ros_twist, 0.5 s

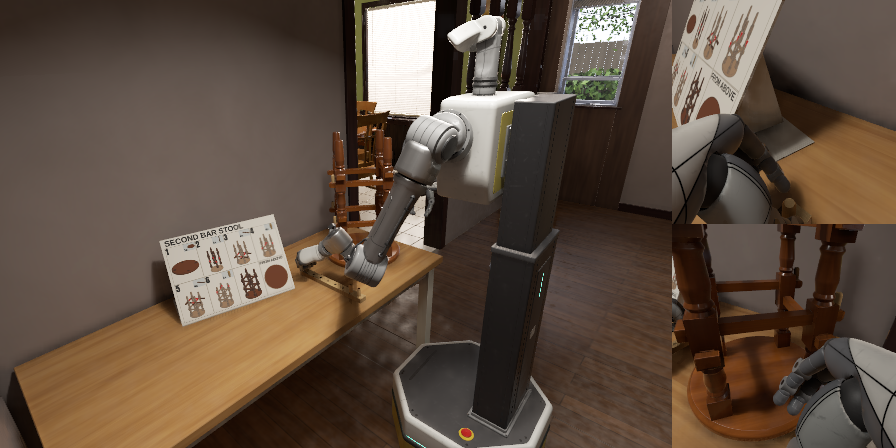R 390 -260 791, -9 50 -86, 99 17 0, 44, tips 14 21 134, 25 81 136, 6 81 135, -12 81 131. L 639 189 649, 47 -32 -82, -58 -81 -2, 13, tips 15 -30 134, 16 -72 135, 7 -47 80, -11 -43 71. Base. Camera -406 1129 1411, 63 -68 -39, -75 -67 -4

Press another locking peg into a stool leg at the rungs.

right_twist: {linear: {x: 0.000, y: 0.000, z: 0.000}, angular: {x: 0.00, y: 0.00, z: 0.00}}
right_gripper: {position: 0.044}
right_thumb: {thumb_x: 0.000, thumb_y: 0.000, thumb_z: 0.000}
right_index: {index_x: 0.000, index_y: 0.000, index_z: 0.000}
right_middle: {middle_x: 0.000, middle_y: 0.000, middle_z: 0.000}
right_ring: {ring_x: 0.000, ring_y: 0.000, ring_z: 0.000}
left_twist: {linear: {x: -0.001, y: -0.003, z: -0.012}, angular: {x: 0.00, y: 0.00, z: 0.00}}
left_gripper: {position: 0.013}
left_thumb: {thumb_x: 0.000, thumb_y: 0.000, thumb_z: 0.000}
left_index: {index_x: 0.000, index_y: 0.000, index_z: 0.000}
left_middle: {middle_x: 0.000, middle_y: 0.000, middle_z: 0.000}
left_ring: {ring_x: 0.000, ring_y: 0.000, ring_z: 0.000}
cmd_vel: {linear: {x: 0.000, y: 0.000}, angular: {z: 0.000}}
